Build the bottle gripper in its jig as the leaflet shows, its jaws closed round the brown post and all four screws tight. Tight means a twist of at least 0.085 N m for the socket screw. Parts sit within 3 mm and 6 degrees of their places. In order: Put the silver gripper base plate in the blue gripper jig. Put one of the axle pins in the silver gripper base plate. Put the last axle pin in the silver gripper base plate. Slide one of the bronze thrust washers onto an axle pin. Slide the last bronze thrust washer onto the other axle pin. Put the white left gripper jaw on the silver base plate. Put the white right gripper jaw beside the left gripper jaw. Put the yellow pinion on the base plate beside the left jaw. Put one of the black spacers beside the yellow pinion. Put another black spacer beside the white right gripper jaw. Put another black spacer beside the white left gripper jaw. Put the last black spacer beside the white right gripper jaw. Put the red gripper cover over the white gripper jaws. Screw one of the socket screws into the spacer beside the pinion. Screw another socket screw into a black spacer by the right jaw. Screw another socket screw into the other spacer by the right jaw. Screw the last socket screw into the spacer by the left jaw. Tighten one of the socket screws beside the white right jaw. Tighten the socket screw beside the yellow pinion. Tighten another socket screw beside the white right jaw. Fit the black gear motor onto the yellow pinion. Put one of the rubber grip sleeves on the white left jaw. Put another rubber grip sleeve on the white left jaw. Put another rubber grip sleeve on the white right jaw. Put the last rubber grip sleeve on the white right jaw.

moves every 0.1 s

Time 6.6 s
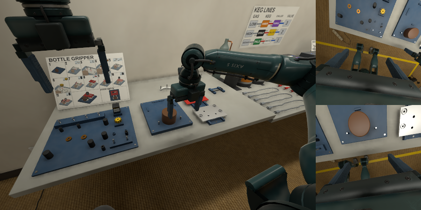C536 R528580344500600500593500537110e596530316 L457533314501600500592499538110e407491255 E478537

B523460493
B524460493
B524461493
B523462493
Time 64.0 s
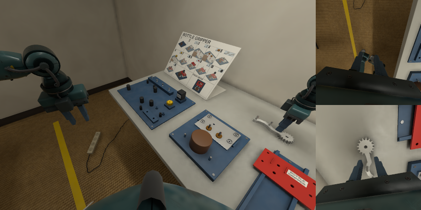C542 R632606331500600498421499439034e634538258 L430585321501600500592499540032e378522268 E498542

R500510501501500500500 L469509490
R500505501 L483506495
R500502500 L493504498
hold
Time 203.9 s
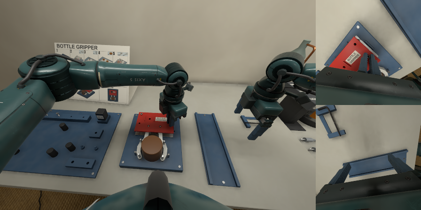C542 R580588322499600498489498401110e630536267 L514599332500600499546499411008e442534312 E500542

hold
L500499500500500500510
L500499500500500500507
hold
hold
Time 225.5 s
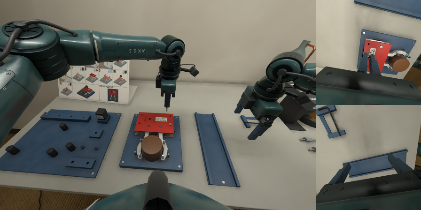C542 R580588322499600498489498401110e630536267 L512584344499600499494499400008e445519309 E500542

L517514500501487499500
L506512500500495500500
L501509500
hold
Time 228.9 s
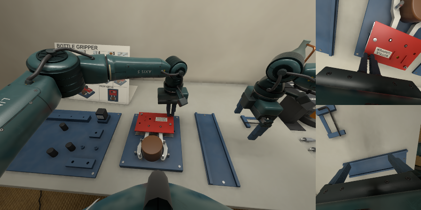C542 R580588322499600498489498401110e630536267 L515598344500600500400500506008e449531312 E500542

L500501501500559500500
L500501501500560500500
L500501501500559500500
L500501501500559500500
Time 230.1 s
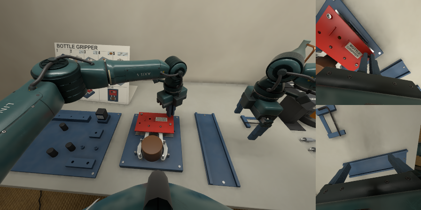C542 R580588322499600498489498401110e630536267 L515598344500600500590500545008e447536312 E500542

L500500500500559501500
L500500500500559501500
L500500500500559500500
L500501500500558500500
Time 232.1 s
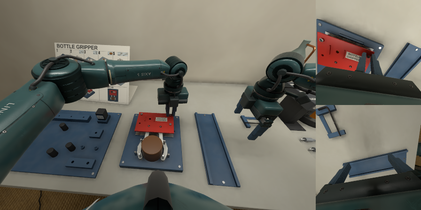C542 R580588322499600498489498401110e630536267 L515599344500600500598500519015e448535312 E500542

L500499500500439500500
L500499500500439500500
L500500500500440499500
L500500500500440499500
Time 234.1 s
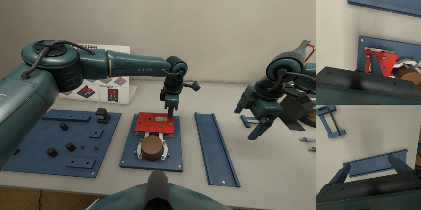C542 R580588322499600498489498401110e630536267 L515598344500600500486500401015e450527311 E500542

L500500500500477500500
hold
hold
L500500500500513500500
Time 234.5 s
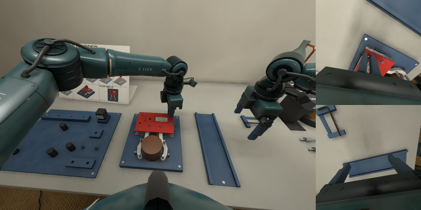C542 R580588322499600498489498401110e630536267 L515598344500600500517500401009e450526311 E500542

L500500500500537500500
L500500500500554500500
L500500500500560500500
L500500500500560500500
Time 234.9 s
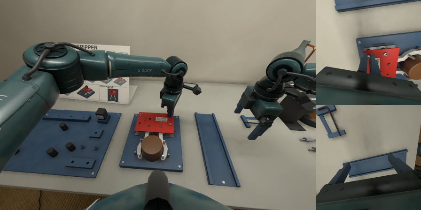C542 R580588322499600498489498401110e630536267 L515598344500600500461500408009e449528311 E500542

L500500500500560500500
L500500500500561500500
L500500500500560500500
L500500500500561500500
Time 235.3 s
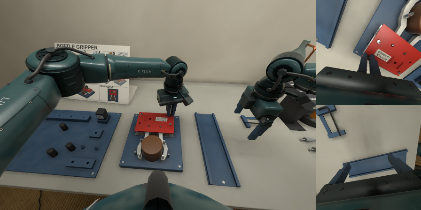C542 R580588322499600498489498401110e630536267 L515598344500600500404500473009e449531311 E500542

L500500501500561500500
L500500501500560500500
L500500500500560500500
L500500500500561500500
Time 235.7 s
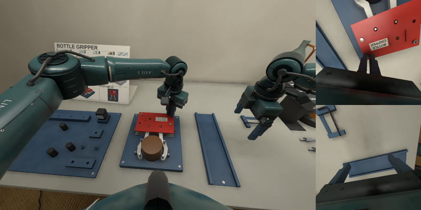C542 R580588322499600498489498401110e630536267 L515598344500600500426500567009e448533312 E500542

L500500500500561500500
L500500500500561500500
L500500500500560500500
L500500500500561500500
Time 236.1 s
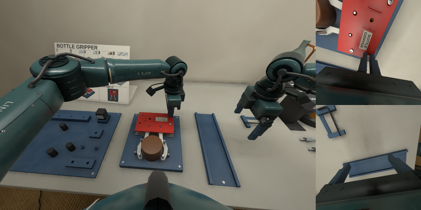C542 R580588322499600498489498401110e630536267 L515599344500600500506500600009e448534312 E500542

L500500500500561500500
L500500500500560500500
L500500500500561500500
L500500500500560500500
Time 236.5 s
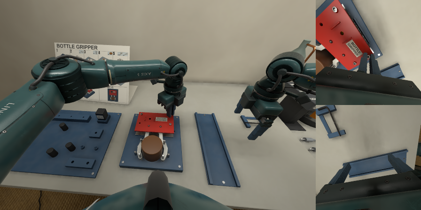C542 R580588322499600498489498401110e630536267 L515599344500600500575500566009e448536312 E500542

L500500500500560500500
L500500500500560500500
L500500500500560500500
L500500500500561500500
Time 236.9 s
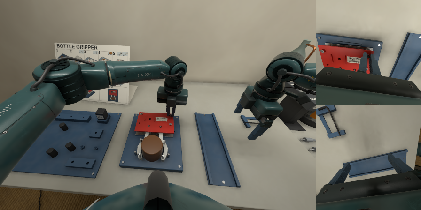C542 R580588322499600498489498401110e630536267 L515599344500600500596500472009e448537312 E500542

L500500500500561500500
L500500500500547500500
L500499500500523500500
L499499500500507500500
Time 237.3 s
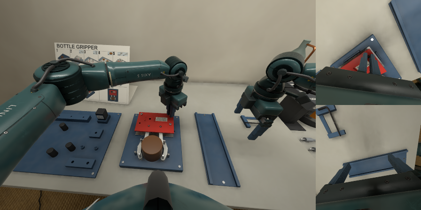C542 R580588322499600498489498401110e630536267 L515599344500600500559500420009e447537312 E500542

hold
hold
hold
L500500500500499500510
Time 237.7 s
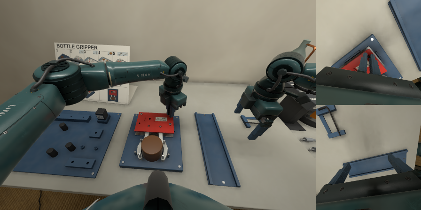C542 R580588322499600498489498401110e630536267 L515599344500600500559500419009e447537312 E500542

L500500500500500500506
L500500500500500500500
hold
L500500500500486500500
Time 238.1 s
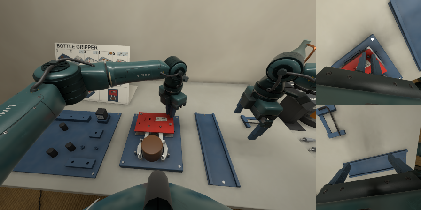C542 R580588322499600498489498401110e630536267 L515599344500600500559500419015e447537312 E500542

L500500500500463500500e501496500
L501500500500446500500
L501500500500441500500
L500500499500440500500
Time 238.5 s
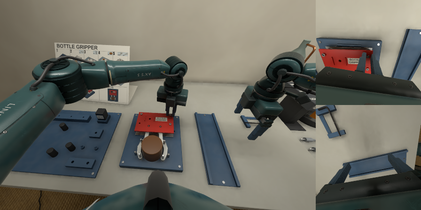C542 R580588322499600498489498401110e630536267 L515599344500600500599500486015e448536312 E500542

L499500500500439500500
L499500500500439500500
L500500500500440499500
L501500500500439499500
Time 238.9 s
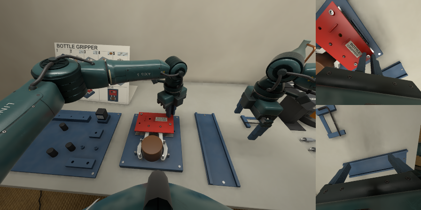C542 R580588322499600498489498401110e630536267 L515599344500600500580500560015e448535312 E500542

L500500500500440500500e502495500
L500500500500440500500
L500499500500440500500
L499500500500439500500
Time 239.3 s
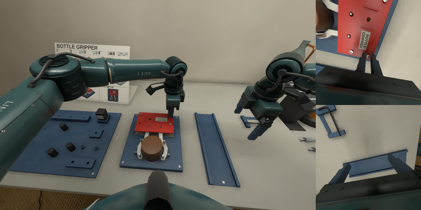C542 R580588322499600498489498401110e630536267 L515599344500600500491500600015e448534312 E500542

L500500500500440500500
L500500500500440499500
L501500500500439499500
L500500500500439500500e501493499
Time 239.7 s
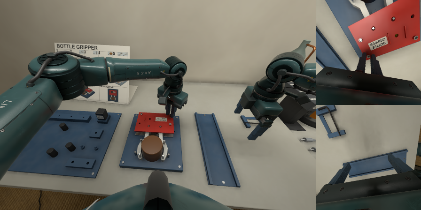C542 R580588322499600498489498401110e630536267 L515599344500600500424500565015e448533312 E500542

L500500500500440500500
L500500500500440500500
L500500500500440500500
L500500500500439500500
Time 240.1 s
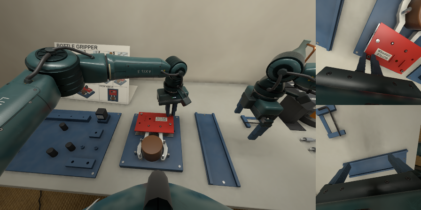C542 R580588322499600498489498401110e630536267 L515598344500600500402500481015e449530311 E500542

L500500499500440500500
L500500499499440500500
L500500500500440500500
L501500500500440500500
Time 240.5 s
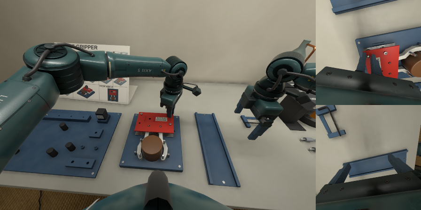C542 R580588322499600498489498401110e630536267 L515598344500600500454500411015e449528311 E500542

L501500500500440500500
L500500500500453500486
L499500500500476500500
hold
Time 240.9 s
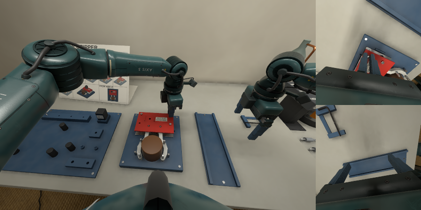C542 R580588322499600498489498401110e630536267 L515598344500600500518500402008e450527311 E500542

hold
L500500500500513500500
L500500500500537500500
L500500500500554500500
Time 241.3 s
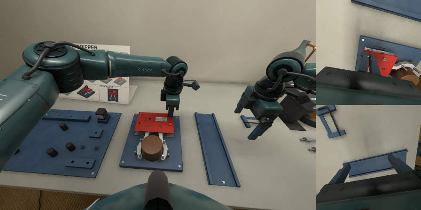C542 R580588322499600498489498401110e630536267 L515598344500600500493500400008e450527311 E500542

L499500500500560500500
L499500500500560500500
L500500500500560500500
L500500501500561500500
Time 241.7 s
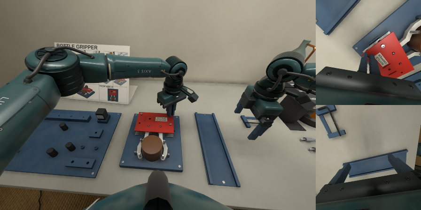C542 R580588322499600498489498401110e630536267 L515598344500600500412500452008e449530311 E500542

L500500501500560500500
L500500501500560500500
L500500501501560500500
L501500501501560500500
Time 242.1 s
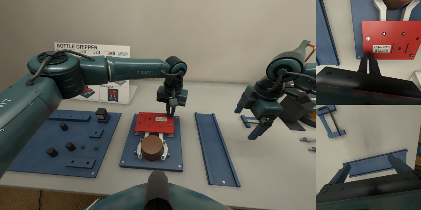C542 R580588322499600498489498401110e630536267 L515598344500600500408500539008e448532312 E500542

L501500501500561500500e501501500
L501500501500561500500
L501500501500560499500
L501500500500560499500
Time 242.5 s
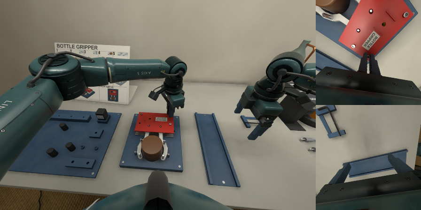C542 R580588322499600498489498401110e630536267 L514599344500600500473500596008e448533312 E500542

L501500500500560499500
L501500500500561500500
L501500500500560500500
L501500500500561500500
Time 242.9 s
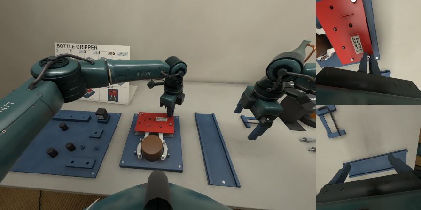C542 R580588322499600498489498401110e630536267 L515599344500600500558500581008e448535312 E500542

L501500500500560500500
L500500500500561500500
L500500500500560500500
L500500500500560500500
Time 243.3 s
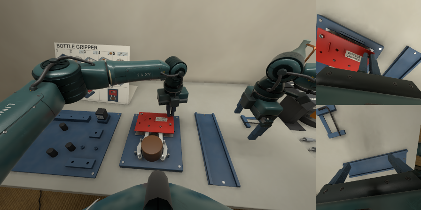C542 R580588322499600498489498401110e630536267 L515599344500600500600500505008e448536312 E500542

L500500500500560500500
L499500500500561500500
L499500500500561500500
L499500500500547500500
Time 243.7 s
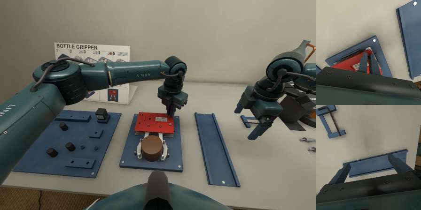C542 R580588322499600498489498401110e630536267 L515599344500600500568500426008e447537312 E500542

L500500500500523500500
hold
hold
L499500500500500500510
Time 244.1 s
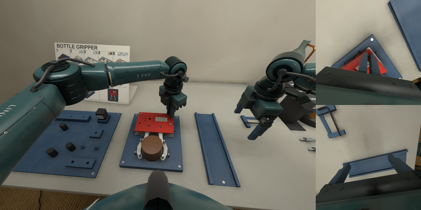C542 R580588322499600498489498401110e630536267 L515599344501600500559499419008e447537312 E500542

L499500500500500500507
hold
hold
L501500500500496500500
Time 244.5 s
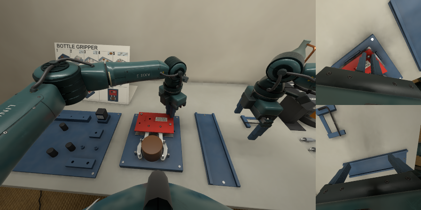C542 R580588322499600498489498401110e630536267 L515599344500600500559499419015e447537312 E500542

L501500500500475500500
L500500500500452500500
L500500500500442500500e501496500
L500500500500440500500
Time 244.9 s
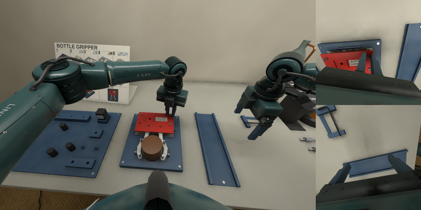C542 R580588322499600498489498401110e630536267 L515599345500600500597500475015e447536312 E500542

L500499499500439500500
L500500499500439500500
L500500500500439500500
L500500500500440499500
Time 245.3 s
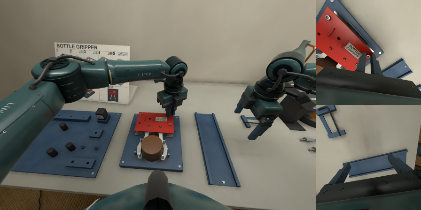C542 R580588322499600498489498401110e630536267 L515599344500600500580500560015e448535312 E500542

L500500500500440499500
L500500500500439500500e502496500
L500500500500439500500
L500500500500440500500
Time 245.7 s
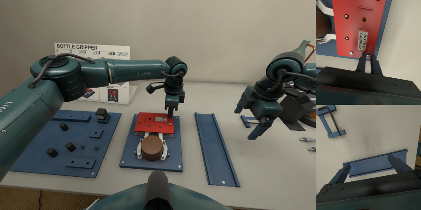C542 R580588322499600498489498401110e630536267 L515599344500600500503500600015e448534312 E500542

L500500500500440500500
L500500500500439499500
L500500500500439499500e500495500
L500500500500439500500
